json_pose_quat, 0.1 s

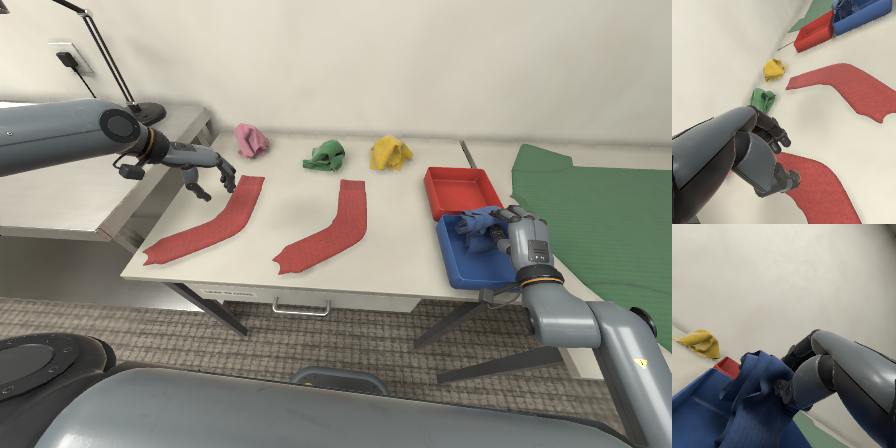R 481 -323 902, 81 -3 -58, 58 -2 82, 6, tips 19 41 121, 25 64 125, 6 63 126, -13 57 121. L 491 331 933, 0 0 -100, -71 70 0, 36, tips 17 -20 124, 26 -73 125, 6 -73 125, -15 -74 121. Base. Head 6 52. Camera 125 8 1313, 61 6 -79, 10 -99 0
{"right": {"position": [0.481, -0.323, 0.902], "rotation": [0.331, 0.639, 0.617, 0.318], "gripper": 0.006, "thumb": [0.019, 0.041, 0.121], "index": [0.025, 0.064, 0.125], "middle": [0.006, 0.063, 0.126], "ring": [-0.013, 0.057, 0.121]}, "left": {"position": [0.491, 0.331, 0.933], "rotation": [0.002, -0.388, 0.922, 0.001], "gripper": 0.036, "thumb": [0.017, -0.020, 0.124], "index": [0.026, -0.073, 0.125], "middle": [0.006, -0.073, 0.125], "ring": [-0.015, -0.074, 0.121]}, "base": [0.000, 0.000, 0.000], "head": [0.104, 0.908]}

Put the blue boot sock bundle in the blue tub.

{"right": {"position": [0.479, -0.324, 0.903], "gripper": 0.000, "thumb": [0.021, 0.068, 0.107], "index": [0.023, 0.040, 0.116], "middle": [0.006, 0.050, 0.120], "ring": [-0.013, 0.055, 0.121]}, "left": {"middle": [0.006, -0.074, 0.125]}, "head": [0.102, 0.907]}
